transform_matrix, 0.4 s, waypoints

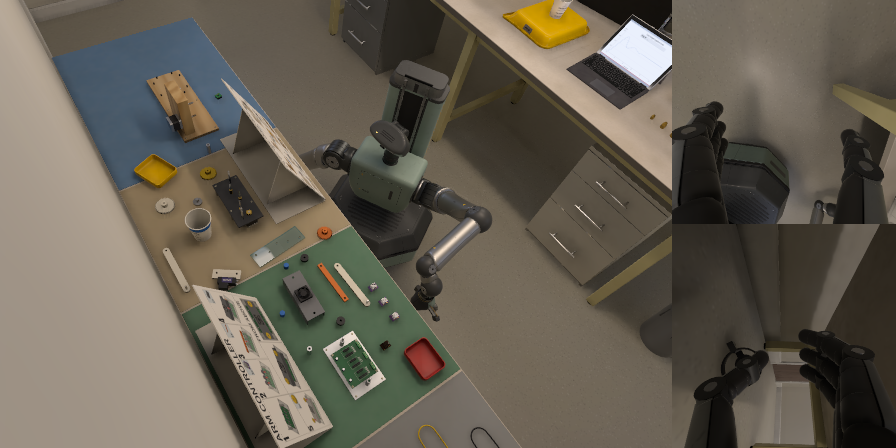R 450 -711 124, 45 -89 -2, 10 3 99, 34, tips 0 -27 145, 23 25 147, 0 25 147, -23 25 146. L 558 363 467, 0 0 -100, 77 -63 0, 126, tips 0 76 145, 23 -74 147, 0 -74 147, -23 -74 147. Base. Camera 1375 266 2160, -51 -18 -84, -45 89 8
right matrix: 0.888 0.096 0.449 0.450 0.448 0.031 -0.893 -0.711 -0.100 0.995 -0.015 0.124; gripper: 0.034; thumb: 0.000 -0.027 0.145; index: 0.023 0.025 0.147; middle: 0.000 0.025 0.147; ring: -0.023 0.025 0.146
left matrix: 0.633 0.774 0.000 0.558 0.774 -0.633 -0.002 0.363 -0.002 0.001 -1.000 0.467; gripper: 0.126; thumb: 0.000 0.076 0.145; index: 0.023 -0.074 0.147; middle: 0.000 -0.074 0.147; ring: -0.023 -0.074 0.147
base: 0.000 0.000 0.000

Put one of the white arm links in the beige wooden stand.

right matrix: 0.902 -0.408 0.139 0.423 0.077 -0.164 -0.984 -0.721 0.424 0.898 -0.116 0.105; gripper: 0.035; thumb: 0.000 -0.027 0.144
left matrix: 0.633 0.774 0.000 0.558 0.774 -0.633 -0.003 0.364 -0.002 0.002 -1.000 0.468
